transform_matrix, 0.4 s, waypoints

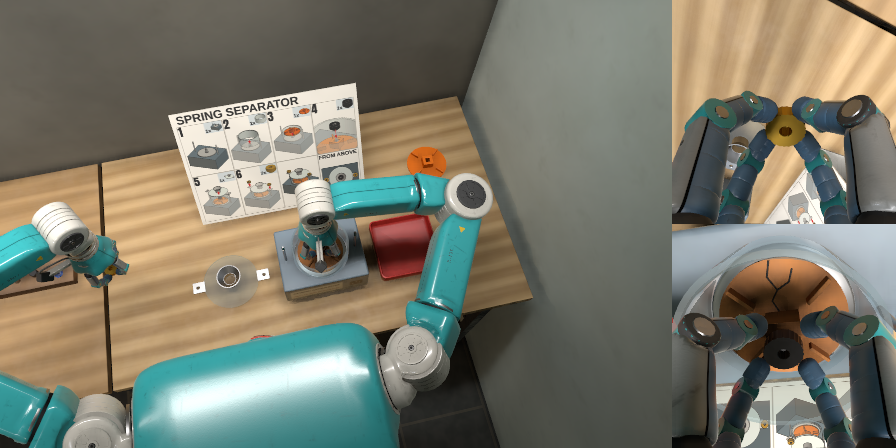R 360 -159 134, 0 -1 -100, 79 62 0, 34, tips 0 -24 123, 24 0 123, 0 24 123, -24 0 123. L 374 274 200, 0 0 -100, 37 93 0, 20, tips 0 17 122, 15 0 122, 0 -17 122, -19 0 122. Base. Camera -77 -110 1246, 39 -8 -92, -21 -98 -1
right matrix: -0.615 0.788 -0.001 0.360 0.788 0.615 -0.005 -0.159 -0.004 -0.004 -1.000 0.134; gripper: 0.034; thumb: 0.000 -0.024 0.123; index: 0.024 0.000 0.123; middle: 0.000 0.024 0.123; ring: -0.024 0.000 0.123
left matrix: -0.928 0.372 0.000 0.374 0.372 0.928 0.000 0.274 0.000 0.000 -1.000 0.200; gripper: 0.020; thumb: 0.000 0.017 0.122; index: 0.015 0.000 0.122; middle: 0.000 -0.017 0.122; ring: -0.019 0.000 0.122
base: 0.000 0.000 0.000

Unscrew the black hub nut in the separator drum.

right matrix: 0.198 0.980 -0.007 0.361 0.980 -0.198 -0.003 -0.160 -0.004 -0.006 -1.000 0.133
left matrix: -0.928 0.372 0.000 0.374 0.372 0.928 0.000 0.273 0.000 0.000 -1.000 0.201; gripper: 0.005; thumb: 0.001 0.000 0.113; index: -0.006 0.000 0.109; middle: 0.006 0.006 0.108; ring: 0.001 0.000 0.111
